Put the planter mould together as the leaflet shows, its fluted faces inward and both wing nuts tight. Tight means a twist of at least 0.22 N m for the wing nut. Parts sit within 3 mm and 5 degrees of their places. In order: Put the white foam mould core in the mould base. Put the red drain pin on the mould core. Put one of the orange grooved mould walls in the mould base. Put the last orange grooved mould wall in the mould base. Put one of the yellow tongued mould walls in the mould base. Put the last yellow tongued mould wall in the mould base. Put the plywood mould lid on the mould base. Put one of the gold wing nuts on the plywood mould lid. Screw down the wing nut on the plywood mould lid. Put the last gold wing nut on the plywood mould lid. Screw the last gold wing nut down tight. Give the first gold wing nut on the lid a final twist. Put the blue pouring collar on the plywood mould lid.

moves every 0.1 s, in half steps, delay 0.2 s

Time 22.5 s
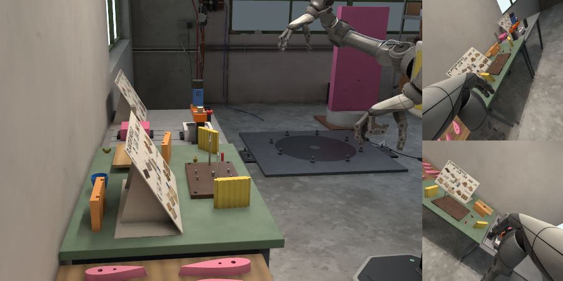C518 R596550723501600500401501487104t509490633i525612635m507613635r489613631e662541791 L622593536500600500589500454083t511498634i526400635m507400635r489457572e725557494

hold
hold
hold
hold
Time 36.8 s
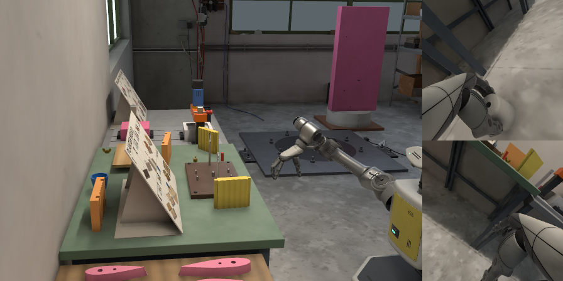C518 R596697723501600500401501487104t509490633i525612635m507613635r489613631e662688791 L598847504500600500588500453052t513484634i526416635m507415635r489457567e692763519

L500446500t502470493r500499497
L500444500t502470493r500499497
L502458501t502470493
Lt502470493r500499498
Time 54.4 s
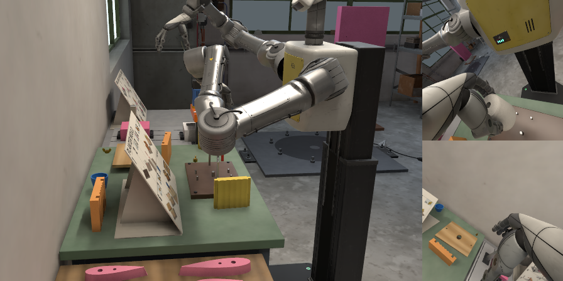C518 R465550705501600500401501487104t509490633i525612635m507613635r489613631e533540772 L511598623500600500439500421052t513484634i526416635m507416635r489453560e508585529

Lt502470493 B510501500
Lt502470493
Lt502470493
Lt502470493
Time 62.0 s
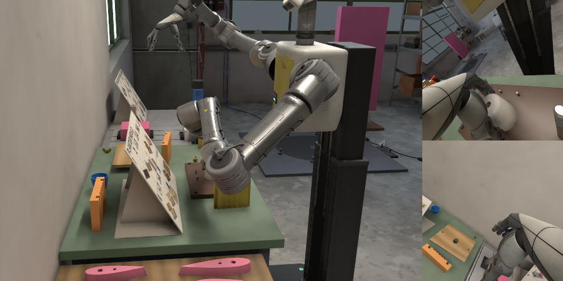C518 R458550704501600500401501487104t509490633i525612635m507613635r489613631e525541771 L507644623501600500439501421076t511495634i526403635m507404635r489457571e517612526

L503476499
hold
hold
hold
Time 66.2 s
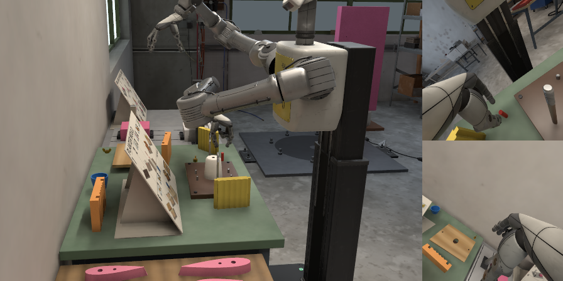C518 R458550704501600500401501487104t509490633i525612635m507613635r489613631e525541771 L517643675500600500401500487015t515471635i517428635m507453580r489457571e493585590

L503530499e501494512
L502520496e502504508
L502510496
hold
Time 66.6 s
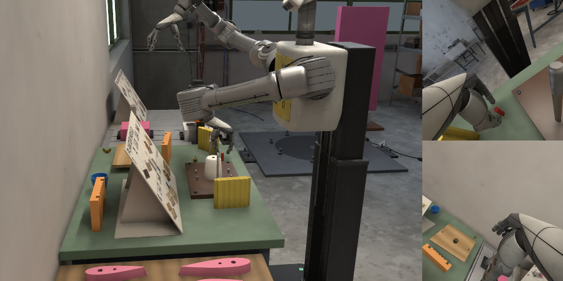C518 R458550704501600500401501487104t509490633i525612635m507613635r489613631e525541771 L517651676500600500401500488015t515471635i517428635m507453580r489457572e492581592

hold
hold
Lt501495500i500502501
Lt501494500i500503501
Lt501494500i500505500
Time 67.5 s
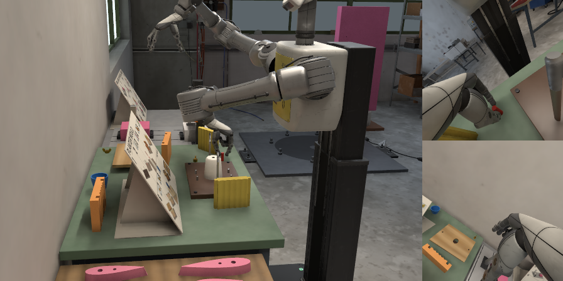C518 R458550704501600500401501487104t509490633i525612635m507613635r489613631e525541771 L517652675500600500401500487004t516464635i517434636m507453580r489457572e492582592

Lt500498499i500505499
Lt501494498i501508497m500500498r500500498
Lt501488496i502512495m500500496r500500497
Lt501487496r500500497
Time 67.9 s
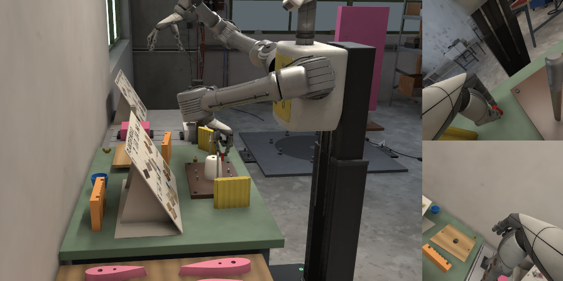C518 R458550704501600500401501487104t509490633i525612635m507613635r489613631e525541771 L517652675500600500401500487001t516462635i517438636m507453580r489457571e492582592

Lt502486495i502511496m500500497r500500497
Lt502486495m500500497r500500497
Lt501488496i502512496m500500497r500500497
Lt501488497m500500497r500499497
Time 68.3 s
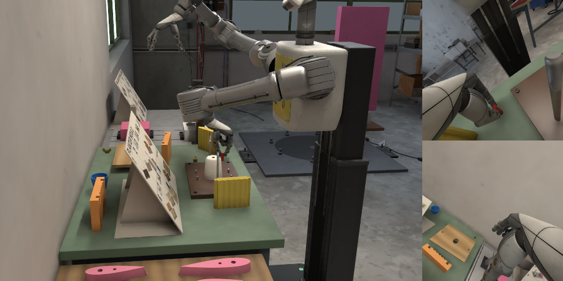C518 R458550704501600500401501487104t509490633i525612635m507613635r489613631e525541771 L517652675500600500401500487000t517461634i517438636m507453576r489456567e492582592

L503488499t501488497m500500497r500499497
L503468499e494476499
L501440498t501488496m500500497r500499497e487450502
L497416496e486442497
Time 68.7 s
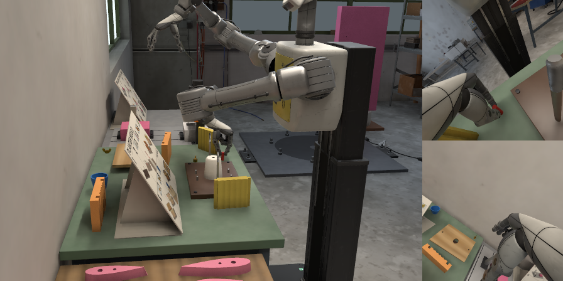C518 R458550704501600500401501487104t509490633i525612635m507613635r489613631e525541771 L517652675500600500401500487000t517461635i517438636m507453573r489456564e492582592

L499400493t501488496m500500497r500499498e487444491
L500394487500496500500e486444479
L499396472500490500500t501488496m500499498r500499499e485442465
L495400450499482497500e484444437
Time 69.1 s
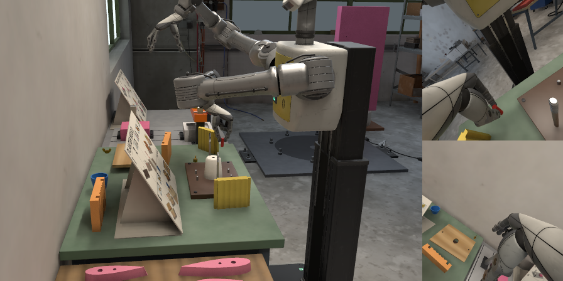C518 R458550704501600500401501487104t509490633i525612635m507613635r489613631e525540771 L517634675499600500401499487000t517461634i517438636m507452569r489454561e489571591

L490418426499474497500e486450408
L484442407499466497500
L482466397498462499500
L483482396498462499500
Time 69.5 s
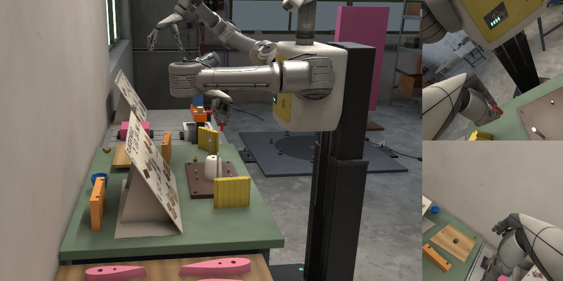C518 R458550704501600500401501487104t509490633i525612635m507613635r489613631e525541771 L515615664499600500404499473000t517461634i517438636m507451568r489454560e486559578

L485494397501462498500
L486500395501462498500e529492366
L483510396498460499500
L481524399498462499500
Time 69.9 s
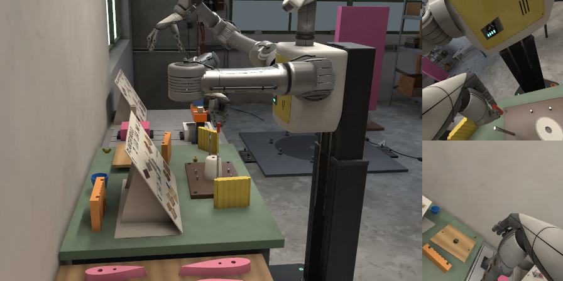C518 R458550704501600500401501487104t509490633i525612635m507613635r489613631e525541771 L512612646499600501413500451000t517461634i517438636m507451568r489454560e488555550

L484542416498468499500
L491556445498480499500
L499560472500490500500
L501552489
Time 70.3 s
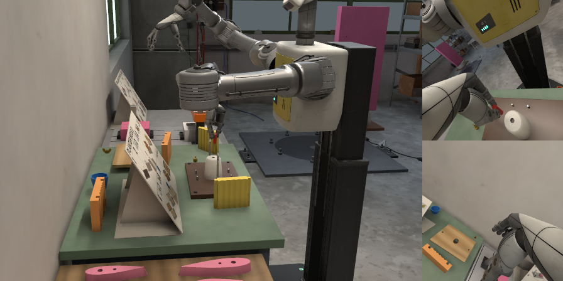C518 R458550704501600500401501487104t509490633i525612635m507613635r489613631e525541771 L508618624500600500430500429000t517461634i517438636m507451568r489454560e497556525

L502534496
hold
L504502497
hold
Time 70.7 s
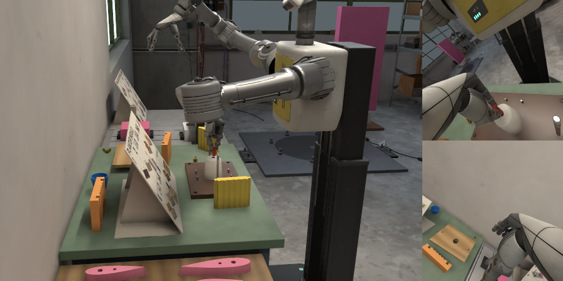C518 R458550704501600500401501487104t509490633i525612635m507613635r489613631e525541771 L507628622500600500432500427000t517461634i517438636m507451568r489454560e499563522

hold
L497502501500500496500
L494504503500500491500e494504511
L496502503500500491500
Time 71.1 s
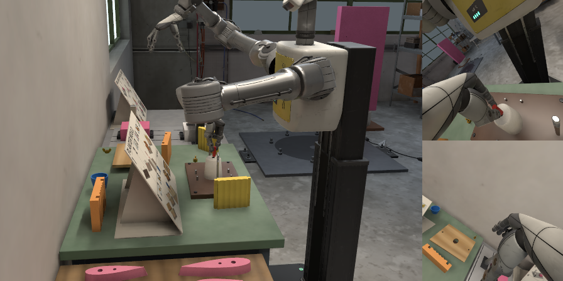C518 R458550704501600500401501487104t509490633i525612635m507613635r489613631e525541771 L508628622500600500432500427000t517461634i517438636m507451568r489454560e499563522

L499500502
hold
hold
L504500497504500500500
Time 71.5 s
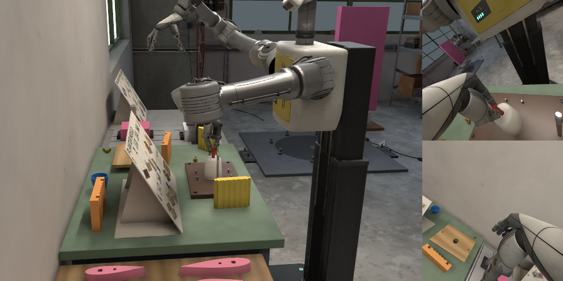C518 R458550704501600500401501487104t509490633i525612635m507613635r489613631e525540771 L506629623505600500432504427000t517461634i517438636m507451568r489454560e499564523

L505502496507500499500
L505506496
L504510497503500499500
hold
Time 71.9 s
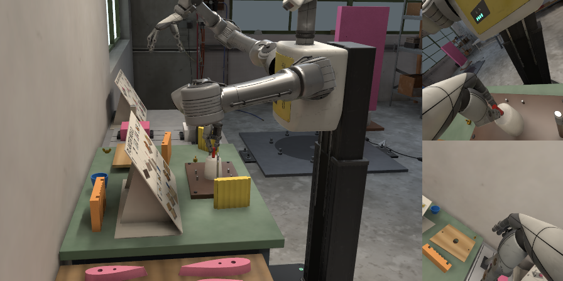C518 R458550704501600500401501487104t509490633i525612635m507613635r489613631e525540771 L507629623505600503432505427000t517461634i517438636m507451568r489454560e499565522

hold
hold
hold
L503504499
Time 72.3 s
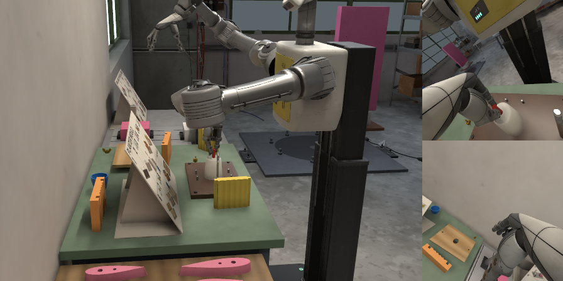C518 R458550704501600500401501487104t509490633i525612635m507613635r489613631e525540771 L507630623506600504432507427000t517461634i517438636m507451568r489454560e500566521

L503508499
L503510499
L503506499
L503504499
hold
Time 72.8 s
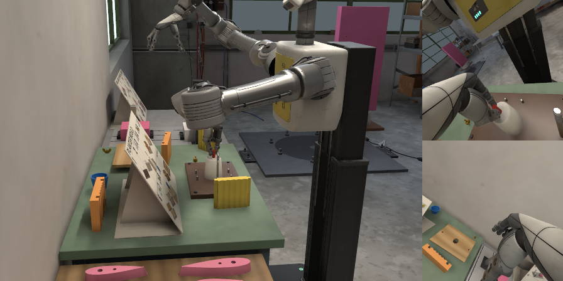C518 R458550704501600500401501487104t509490633i525612635m507613635r489613631e525540771 L507632623506600504432507427000t517461634i517438636m507451568r489454560e500567522

hold
L501498498
Lt501491497i501509497
Lt500497499i500503499
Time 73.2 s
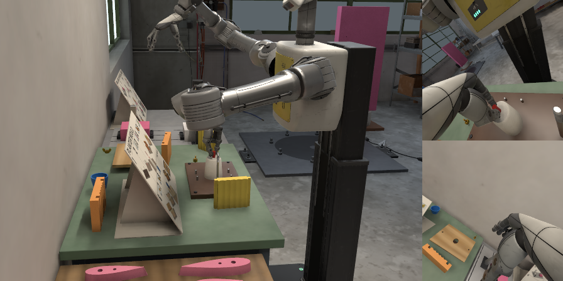C518 R458550704501600500401501487104t509490633i525612635m507613635r489613631e525540771 L507632623506600504432507427000t517461634i517438636m507451568r489454560e500568522

Lt500501500i500499500
hold
Li500499500
Lt500501500
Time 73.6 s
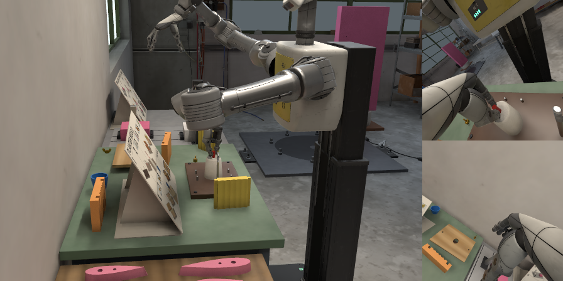C518 R458550704501600500401501487104t509490633i525612635m507613635r489613631e525540771 L507632623506600504432507427001t516462635i517437636m507451568r489454560e500568522

Lt500503500i500497500
Lt499507499i499493499m500501503r500501503
Lt499507500i499492500m500500505r500501506
Lt499505500i499495500m500501508r500501506
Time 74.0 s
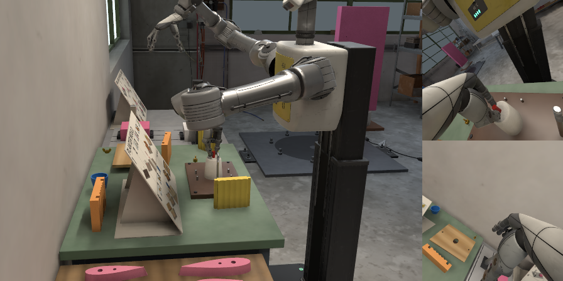C518 R458550704501600500401501487104t509490633i525612635m507613635r489613631e525540771 L507632623506600504432507427004t516464635i517436636m507451568r489454560e500568522

Lm500501506r500501506
Lm500499504r500501505
Lm500500502r500501504
Lm500500502
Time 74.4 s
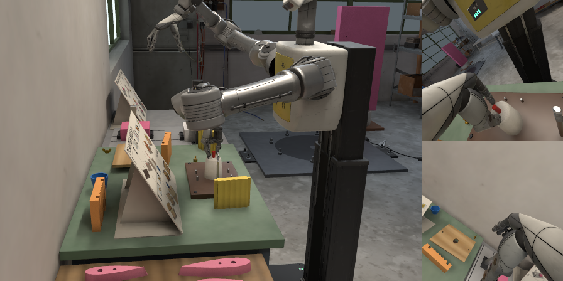C518 R458550704501600500401501487104t509490633i525612635m507613635r489613631e525540771 L507632623506600504432507427013t515470634i516428636m507453574r489455566e500568522

Lm500500502
Lm500500502
Lm499500502
hold
Lt499504501i500494501m499500505
Lt497516502i501482502m499495524
Lt495529501i504472501m499470547
